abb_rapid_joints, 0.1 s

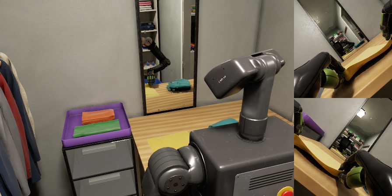R joints 13 38 -53 111 -48 -41 85, 496 -107 828, 70 17 -70, 68 16 72, 0, tips 16 43 122, 21 56 125, 4 54 125, -12 51 122, -28 53 109. L joints 0 20 -30 110 -33 -24 50, 499 84 826, 69 -20 -70, -67 20 -72, 0, tips 9 -52 119, 20 -48 124, 3 -59 128, -12 -47 122, -28 -49 110. Torso joints 407. Base. Camera -407 357 1580, 90 -19 -40, -23 -97 -6
T_ROB_R: MoveAbsJ [13.5,37.9,-52.8,111.5,-48.0,-40.5,84.5], vmax, fine, tool0;
T_ROB_R: g_MoveTo 0.0;
T_ROB_R: Set_thumb [16.3,43.4,122.2];
T_ROB_R: Set_index [21.1,55.9,125.0];
T_ROB_R: Set_middle [4.1,54.4,124.6];
T_ROB_R: Set_ring [-12.3,51.2,121.5];
T_ROB_R: Set_little [-27.5,53.2,109.2];
T_ROB_L: MoveAbsJ [-0.4,20.2,-30.4,109.6,-33.4,-23.8,50.3], vmax, fine, tool0;
T_ROB_L: g_MoveTo 0.0;
T_ROB_L: Set_thumb [8.9,-52.4,119.0];
T_ROB_L: Set_index [20.0,-48.3,123.9];
T_ROB_L: Set_middle [3.4,-59.2,128.0];
T_ROB_L: Set_ring [-12.5,-47.3,121.7];
T_ROB_L: Set_little [-27.7,-49.2,109.5];
Set_torso [407.1];
Set_base [0.0,0.0,0.0];

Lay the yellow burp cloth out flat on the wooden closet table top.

T_ROB_R: MoveAbsJ [12.8,38.0,-52.7,111.9,-48.6,-40.7,84.7], vmax, fine, tool0;
T_ROB_R: Set_thumb [17.1,53.6,118.0];
T_ROB_R: Set_index [20.6,48.1,121.9];
T_ROB_R: Set_middle [3.9,52.7,123.4];
T_ROB_R: Set_ring [-12.3,51.8,121.5];
T_ROB_R: Set_little [-27.5,53.8,109.2];
T_ROB_L: MoveAbsJ [-1.2,20.1,-30.1,110.0,-33.9,-23.7,50.3], vmax, fine, tool0;
T_ROB_L: Set_thumb [18.8,-72.1,108.2];
T_ROB_L: Set_index [19.6,-34.0,116.7];
T_ROB_L: Set_middle [4.8,-43.6,120.3];
T_ROB_L: Set_ring [-12.5,-47.2,121.7];
Set_base [-0.1,0.0,0.0];
